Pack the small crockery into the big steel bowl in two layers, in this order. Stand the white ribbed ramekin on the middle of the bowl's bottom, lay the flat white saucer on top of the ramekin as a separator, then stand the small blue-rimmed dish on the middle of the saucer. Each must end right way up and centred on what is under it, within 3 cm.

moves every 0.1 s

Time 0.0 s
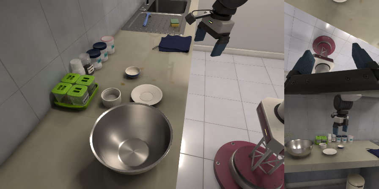C543 R564582396487599505465490593094e712466397

hold
R495502501
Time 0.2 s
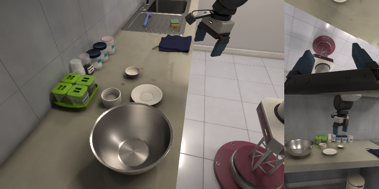C543 R564582396487599505465490593094e712466397

R486505501499500501492
R474509502498501502500
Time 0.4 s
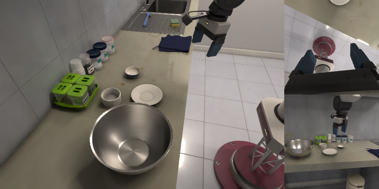C543 R561583396487599505465491593086e709466397

R462513504498501502494
R454517505498501503500
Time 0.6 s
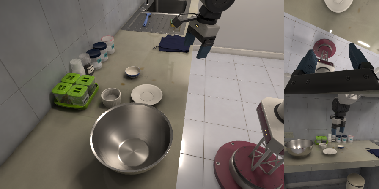C543 R551587397485599503466492594080e701466397

R450518505498501503494
R448518505497501504500
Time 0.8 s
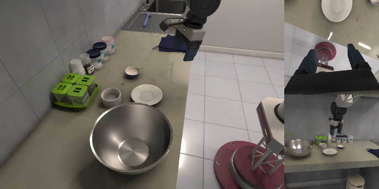C543 R540591398483599502467493594074e690467397

R448518505497500504494
R448517505497500504500
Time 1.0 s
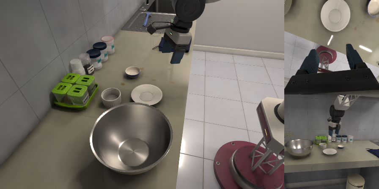C543 R529594399480598499467494594068e679469397

R448518505497501504493
R448518506498501504500
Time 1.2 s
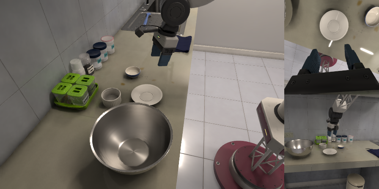C543 R518598400478598497468495595061e668471398

R448518505498500504494
R448518505497500504500
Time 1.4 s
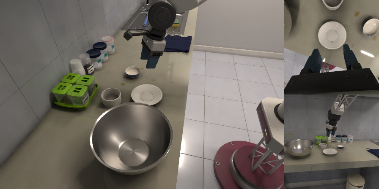C543 R507602401476597496468496595055e657475399

R448518505497500504494
R448518505498500504500
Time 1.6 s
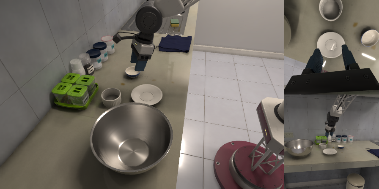C543 R496606402473596494468497595049e647478399

R448518505498500504491
R448518505497500504500
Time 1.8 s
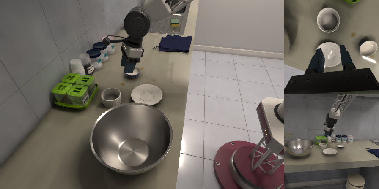C543 R485610403471595492469498595040e637483400

R448519505497500504500
R454524504498500504500
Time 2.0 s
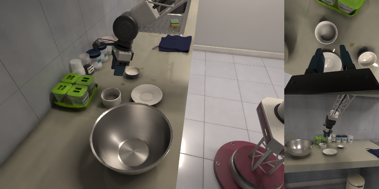C543 R474614404469595490469499595040e627488401

R463531503498500503500
R476530501
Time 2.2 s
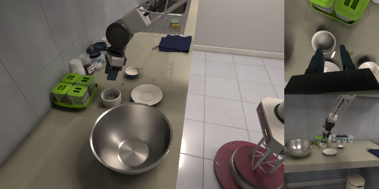C543 R467621405468594489469500595040e619493402

R488525500
R495514499
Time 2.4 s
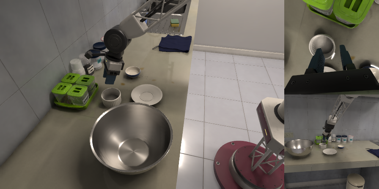C543 R465626405467594489469500595040e615496403

hold
hold
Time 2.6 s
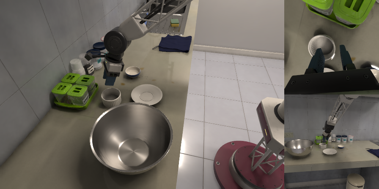C543 R465626404467594489469500595040e614496403

R500500500
hold
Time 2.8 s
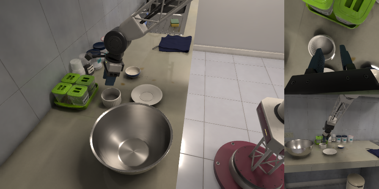C543 R465626404467594489469500595040e614496403

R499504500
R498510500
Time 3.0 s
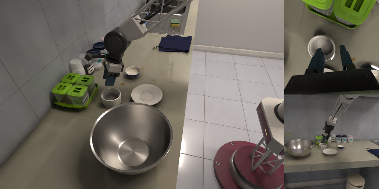C543 R465628404467594489469500595040e614497403

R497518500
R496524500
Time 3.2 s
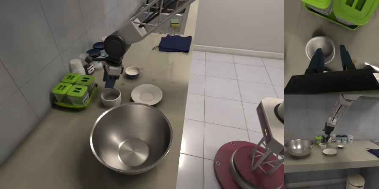C543 R464632405467594489469500595040e612498403

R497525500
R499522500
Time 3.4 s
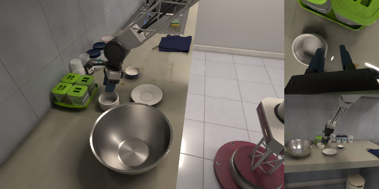C543 R463636405467594489469500595040e609501403

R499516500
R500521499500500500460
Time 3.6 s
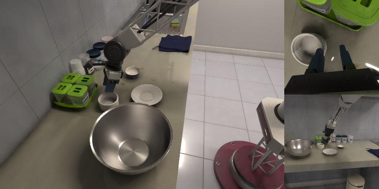C543 R463636405467594488468502595040e609501403

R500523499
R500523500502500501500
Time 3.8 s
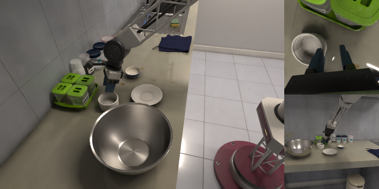C543 R464637404468594486468503595035e608501403

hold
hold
